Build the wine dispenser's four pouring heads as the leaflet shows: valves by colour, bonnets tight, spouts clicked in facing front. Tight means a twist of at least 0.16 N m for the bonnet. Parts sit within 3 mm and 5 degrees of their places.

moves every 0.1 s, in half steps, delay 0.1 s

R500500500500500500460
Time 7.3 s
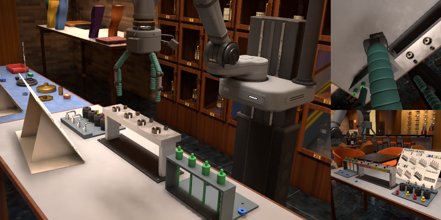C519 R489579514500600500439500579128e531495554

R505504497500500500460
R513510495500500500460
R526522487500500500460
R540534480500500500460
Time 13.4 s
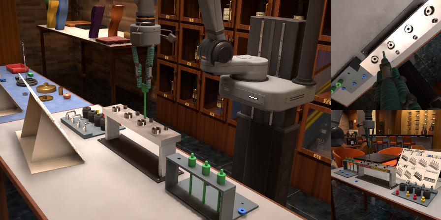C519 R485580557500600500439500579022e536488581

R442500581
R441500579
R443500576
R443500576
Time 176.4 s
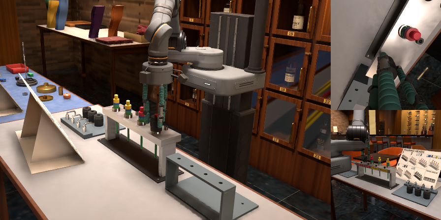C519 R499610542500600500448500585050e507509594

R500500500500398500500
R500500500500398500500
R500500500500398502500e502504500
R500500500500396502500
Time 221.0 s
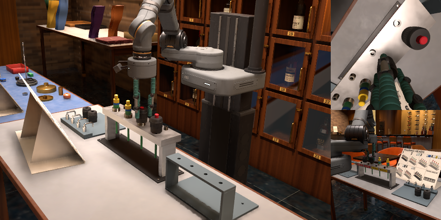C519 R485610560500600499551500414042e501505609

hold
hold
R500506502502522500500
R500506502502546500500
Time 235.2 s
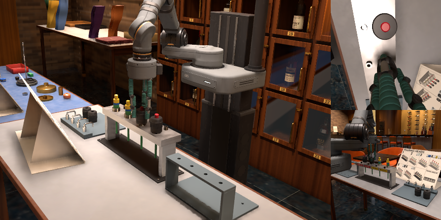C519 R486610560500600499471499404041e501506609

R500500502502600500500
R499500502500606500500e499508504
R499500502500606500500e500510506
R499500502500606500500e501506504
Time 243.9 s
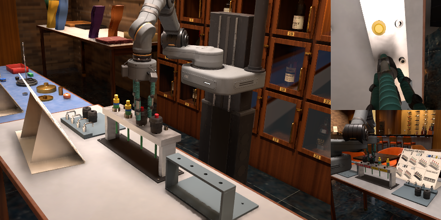C519 R485611560500600500551500586041e501509610

R500500502500608500500e508528515
R500500502500608500500
R500500502498610500500
R500500502498610500500
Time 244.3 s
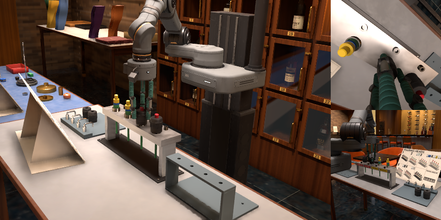C519 R485611560500600499597500523041e502513612

R500500502502586500500
R500500502502564500500
R500500502502536500500
R500500502502514500500
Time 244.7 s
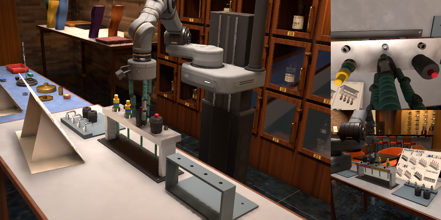C519 R485611560500600499597500477040e502514612

hold
R500500502500502500495
hold
hold
R500500502500502500490
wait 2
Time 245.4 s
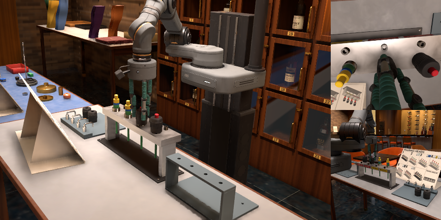C519 R485611560500600500597500476040e502514612

hold
hold
R500500502500506500500
R500500502500510500500
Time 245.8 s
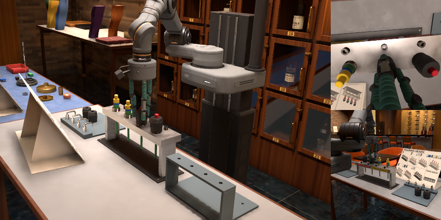C519 R485611560500600500597500476040e502514612

R500500502500516500500
R500500502500522500500
R500500502500524500500
R500500502500524500500
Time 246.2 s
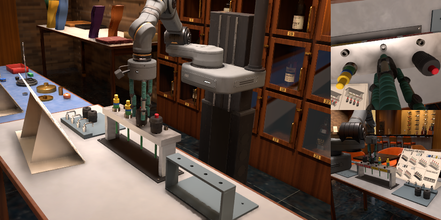C519 R485611560500600500595500470040e502514612

R500500502500522500500
R500500502502520500500
hold
R500500502500516500500
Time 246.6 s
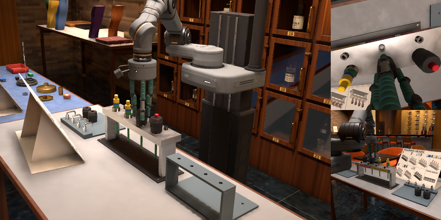C519 R485611560500600500593500463040e503514612

hold
hold
R500500502500512500514
R500500502500512500512
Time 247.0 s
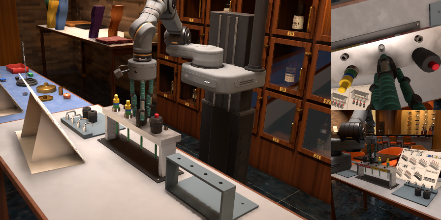C519 R485611560500600500592500461040e503514612

hold
hold
hold
hold
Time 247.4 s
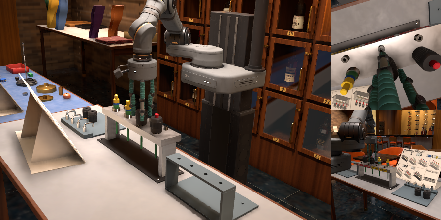C519 R486611561500600500590500457052e503514612

hold
hold
R500488500500496500500
R500476498500490500500
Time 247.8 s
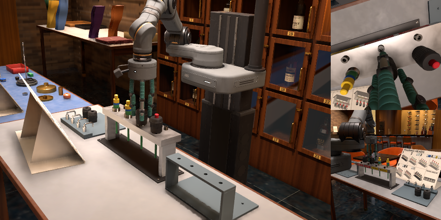C519 R485610560500600500590500457052e503514612

R500458500500484500500
R498446500500478500500
R496442507502474500500
R490448517502474500500
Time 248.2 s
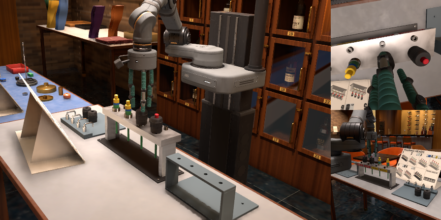C519 R485599561500600500596500472052e503508615

R475470539500468500500
R456492565500464500500e487488547
R446500580500462500500e485492553
R443502584502460500500
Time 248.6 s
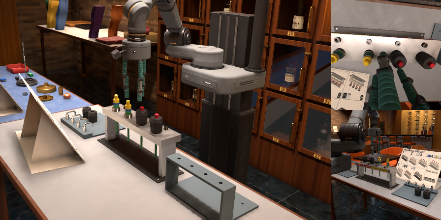C519 R478595571500600500600500494052e502505621

R445502584502458500500
R445506586500458500500
R441506585500460500500
R441504585502460500500
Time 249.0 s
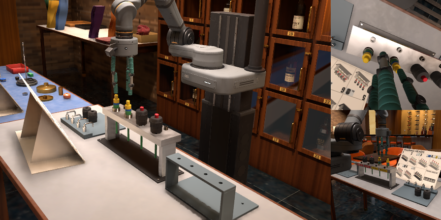C519 R466596589500600499597500526052e498502634

R442504582502458500500
R444502580500458500500
R444502582500460502500
R445504586500460502500
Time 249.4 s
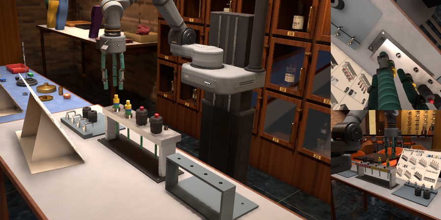C519 R453597608500600499584500554052e494501644

R445504584502458500500
R444500582502458500500e477510539
R442500582500458502500e477512541
R445500584500460502500e474510537
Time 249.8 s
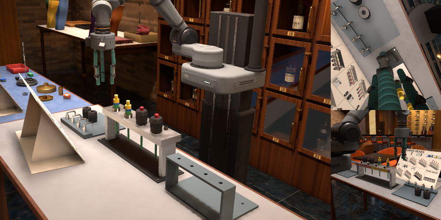C519 R439597629500600500560500580052e487502655

R445502584500460502500e472512536
R445506584500458500500e470516538
R448512579500454500500
R454522571500452502500
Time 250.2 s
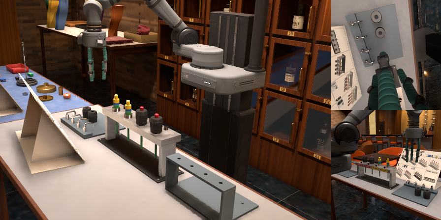C519 R429598645501600499535500594052e483504661

R467546549502460501500
R479568532502470501500
R487584514500474502500
R495588503500476502500
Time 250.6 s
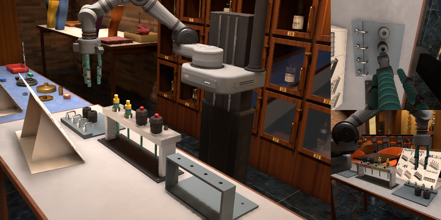C519 R422610655501600500508500600052e475510666

R500586498500476502500
R501580496500478502500
R503568497500484502500e491542498
R504556499499490502500e494536501
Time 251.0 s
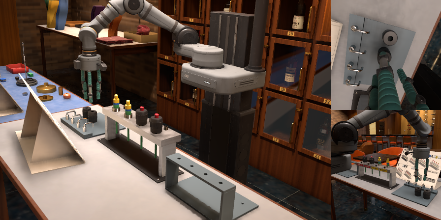C519 R422630655501600501489499599052e469522665

R502552500499494502500
R500550498
R500550500500500500500
R500548502
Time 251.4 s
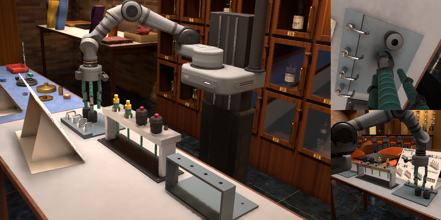C519 R422641655500600500486500599052e466529665

R499538502
R498526500
R500514500
hold
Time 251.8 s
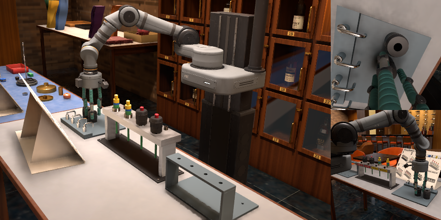C519 R422647655500600500487500599052e464533664

hold
hold
R500500498
R500500498500500500484
hold
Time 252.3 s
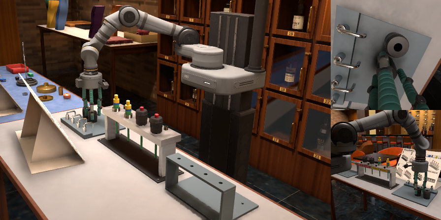C519 R422648655500600500487500599052e464533664

hold
hold
hold
hold
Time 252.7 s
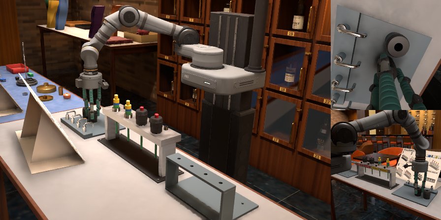C519 R422648655500600500487500599041e464533664

R500500500500500500494
hold
hold
hold
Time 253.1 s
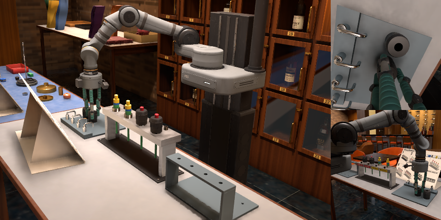C519 R422648655500600500487500599041e464533664

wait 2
R502490500
R502476500
R500460500
R498448499
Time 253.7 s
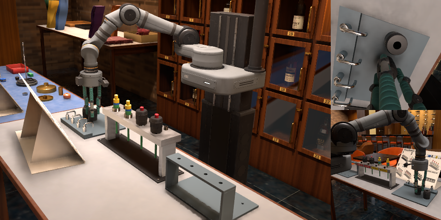C519 R422644655500600500487500599041e465531664

R498442499
R500438500500496500500
R500432500500478500500
R500426500501460498500
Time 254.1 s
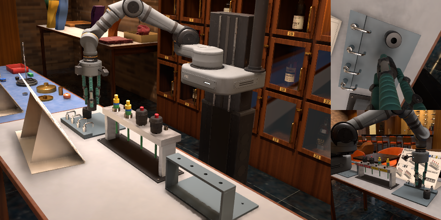C519 R422629655499600500480500598041e470520665

R498414499501446498500e519462503
R498404499500440498500
R500402500500438500500
R501406498502436500500
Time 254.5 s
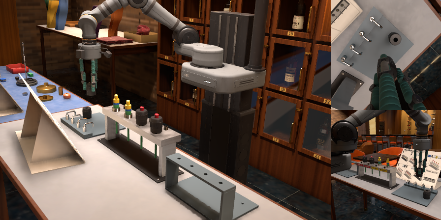C519 R422611655499600499445500584041e474513666

R505408486501434498500
R513416476501436498500
R524438463502434500500
R533466452500434500500
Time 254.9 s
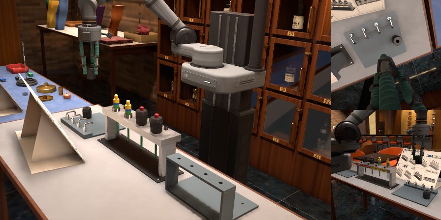C519 R424592651499600500412499548041e479504665

R544486435500434498500e526488473
R549494424501436498500e527492468
R553498417502436500500
R555498416500436498500
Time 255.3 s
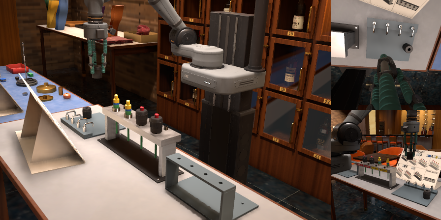C519 R435589634499600501400499493041e487499657

R555500416500436498500
R555502416500436498500
R555502416500436498500
R556500418498438499500
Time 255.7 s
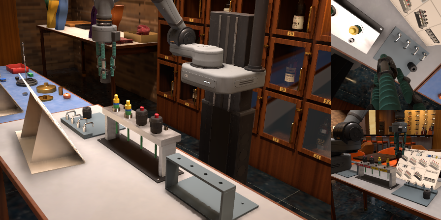C519 R446589618500600500413500451041e491497651

R553500417498436500500
R549500418500436500500
R551498417500436500500
R554498418500436498500e515508459
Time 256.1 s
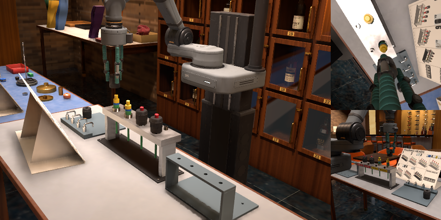C519 R458589600500600500446500416041e495496642

R552496421500438498500
R547498426500442500500
R535500442498450500500
R525502461498458500500
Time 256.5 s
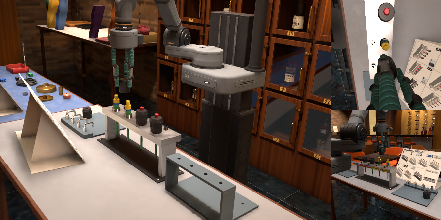C519 R469588581500600500494500400041e498497630

R515512478500462498500
R509526485500462498500
R504536491500458500500
R502538500498458500500
